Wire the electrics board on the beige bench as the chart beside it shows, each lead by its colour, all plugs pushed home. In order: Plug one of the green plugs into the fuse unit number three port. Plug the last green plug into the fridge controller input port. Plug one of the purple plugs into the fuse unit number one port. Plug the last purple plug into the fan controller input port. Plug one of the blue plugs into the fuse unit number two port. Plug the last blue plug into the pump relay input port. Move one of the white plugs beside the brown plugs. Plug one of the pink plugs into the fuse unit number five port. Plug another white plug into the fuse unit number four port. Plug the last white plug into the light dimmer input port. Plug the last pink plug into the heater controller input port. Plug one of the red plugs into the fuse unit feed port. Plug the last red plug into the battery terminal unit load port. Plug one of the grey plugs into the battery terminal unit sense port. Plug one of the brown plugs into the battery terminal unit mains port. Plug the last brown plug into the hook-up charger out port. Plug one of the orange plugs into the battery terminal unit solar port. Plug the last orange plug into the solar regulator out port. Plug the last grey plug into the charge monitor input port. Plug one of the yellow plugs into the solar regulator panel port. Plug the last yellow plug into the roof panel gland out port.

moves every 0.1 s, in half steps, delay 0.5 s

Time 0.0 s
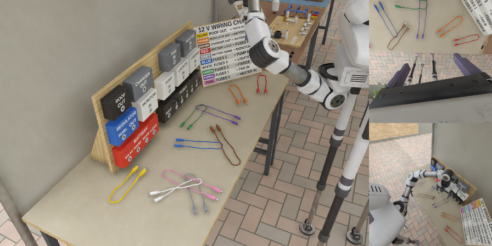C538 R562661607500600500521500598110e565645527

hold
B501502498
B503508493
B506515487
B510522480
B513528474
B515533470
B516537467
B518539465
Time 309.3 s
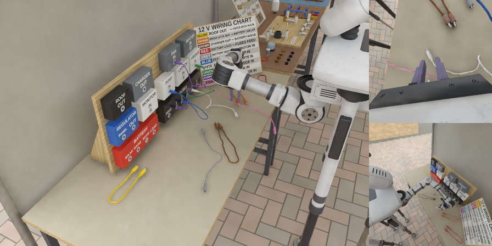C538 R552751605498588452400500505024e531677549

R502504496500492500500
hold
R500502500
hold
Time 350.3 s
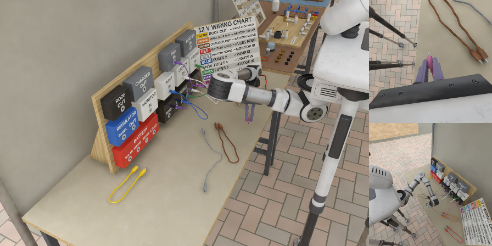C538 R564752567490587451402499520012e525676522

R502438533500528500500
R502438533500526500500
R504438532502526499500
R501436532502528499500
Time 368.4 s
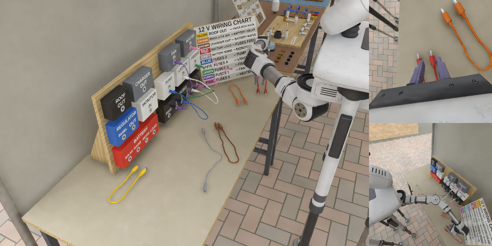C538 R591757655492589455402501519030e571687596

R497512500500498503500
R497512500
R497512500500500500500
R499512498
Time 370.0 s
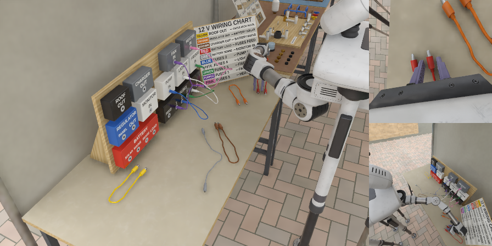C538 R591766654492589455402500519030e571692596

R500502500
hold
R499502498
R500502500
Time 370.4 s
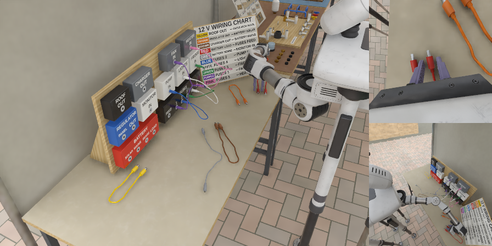C538 R590767654492589455402500519030e571692596

R500502500
R500502500
R500502500
R500502500
R500504500
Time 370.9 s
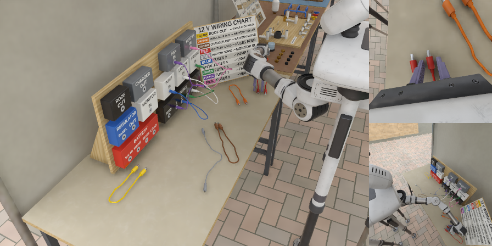C538 R590767654492589455402500519030e571693596

hold
R500500500
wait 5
R500500500500500500470
hold
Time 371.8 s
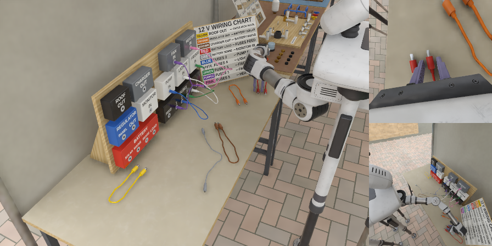C538 R590768654492589455402500519030e571693596

hold
hold
hold
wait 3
R500486500
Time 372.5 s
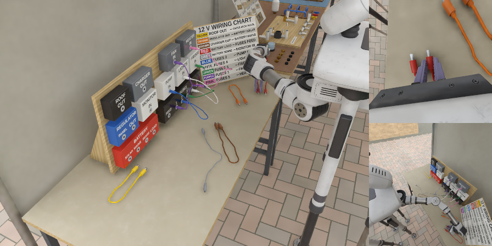C538 R590768654492589455402500519016e571693596

R502470499500504500500
R503452498500506500500
R506442498500508500500
R507434500500514500500
R506434501500520500500
R501440502497526500500
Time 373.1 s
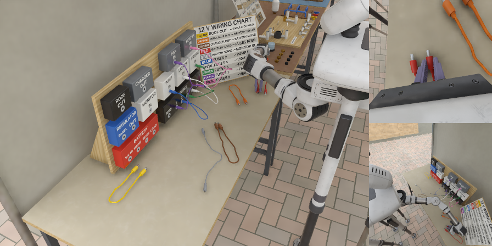C538 R590767654491589455402500519016e571692596

R500448500497530500500
R499452498498534501500
R498452497500534500500
R498450497500534500500
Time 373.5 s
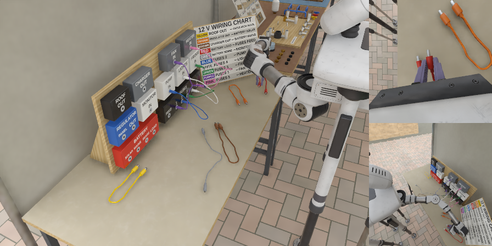C538 R592755654488589456403500526016e570685595

R498452497498534501500
R499452498498532501500
R497452500500532500500
R496452498500534500500
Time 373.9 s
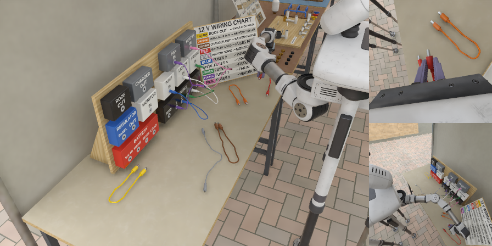C538 R592743654479589459411500546016e571678594

R499452498498534501500
R497454500498534501500
R494456499498532501500
R492456499498532504500
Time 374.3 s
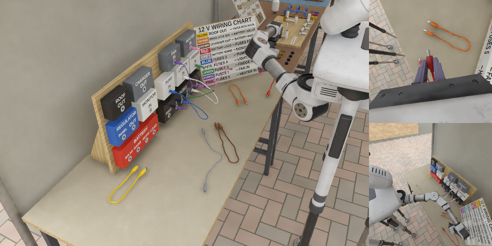C538 R591732653469588465426500567016e571671592

R492456499498534504500
R492458496498534504500
R492460496498532504500
R495462496498532504500
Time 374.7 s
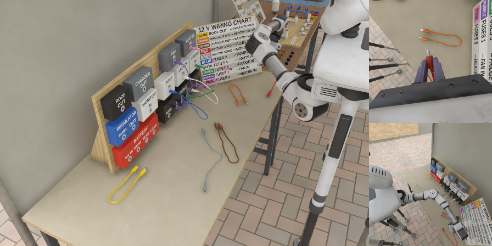C538 R591722653461588474445500584016e570664589

R494462499500534503500
R493462498500534503500
R492460496501532504500e484480475
R492460496501532504500e478492477
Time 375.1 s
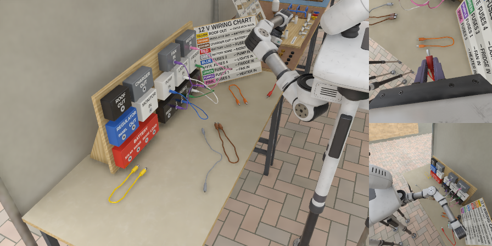C538 R589713652453587484468500595016e569658585

R490460497500534503500
R492460496500534503500e474496475
R492458493501532504500e470504477
R487458490500532507500
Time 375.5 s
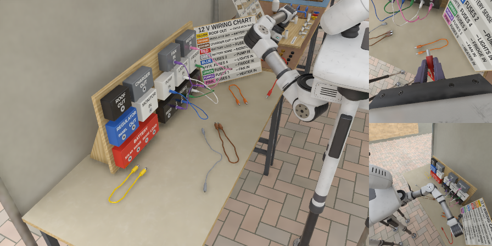C538 R587705652448585496493500600016e567652580

R482458486500532507500e466500465
R478456481503532508500e457510462
R474456479503532508500
R475454476503532508500
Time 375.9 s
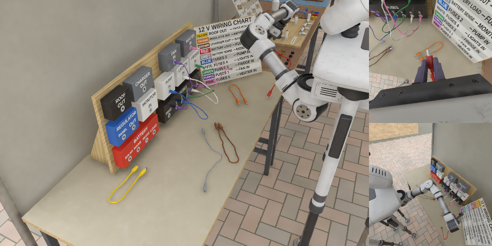C538 R586696651447584510518500598016e562650574

R476452475505532506500
R476452475505532506500e462508446
R476454475505532506500e457532460
R478464481505526506500
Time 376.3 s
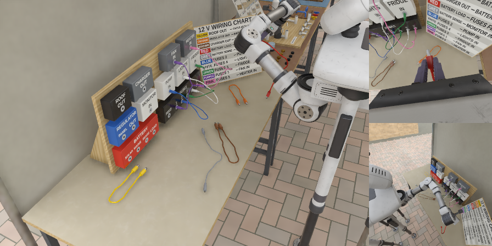C538 R582686648446581524541500591016e554651567

R486476488504518505500
R495488494
hold
R498500501
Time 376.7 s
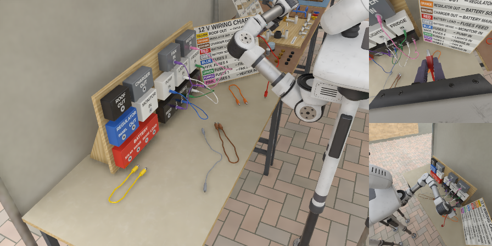C538 R577676643450577540562500578016e546650555

hold
hold
hold
hold
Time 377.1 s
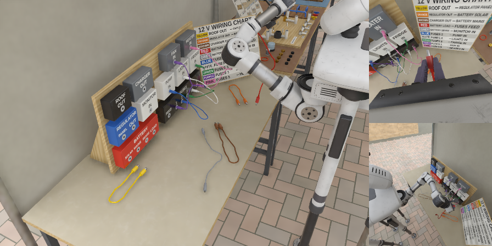C538 R574670640454574549573500569016e541654549

hold
hold
hold
hold
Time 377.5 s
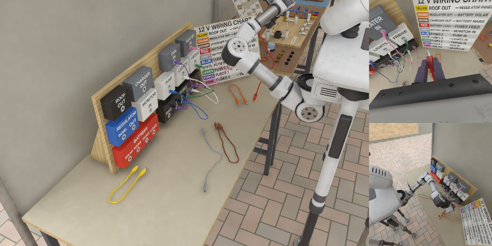C538 R573670640454574549573500569016e541654549

hold
hold
hold
hold
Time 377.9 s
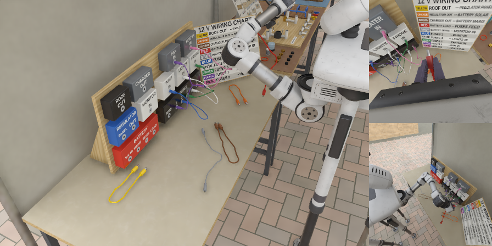C538 R573670640454574549573500569016e541653549

hold
hold
hold
hold
